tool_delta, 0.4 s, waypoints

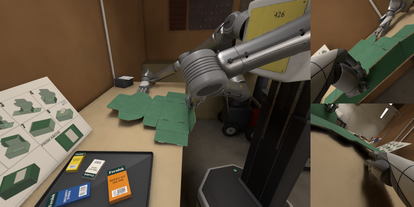R -96 449 1023, -7 92 -40, -16 -40 -90, 37, tips 31 105 101, 29 155 104, 5 162 115, -19 156 105. L 176 357 705, -34 94 5, 89 33 -32, 1, tips 17 -40 134, 26 -58 136, 6 -56 135, -11 -54 131. Camera 1263, -2 43 90, 100 4 0

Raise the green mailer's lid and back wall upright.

R500500500500500500501t500500500i500500500m500504495r500500500 L500500500500500500522t498511500i500488500m500486500r500488500
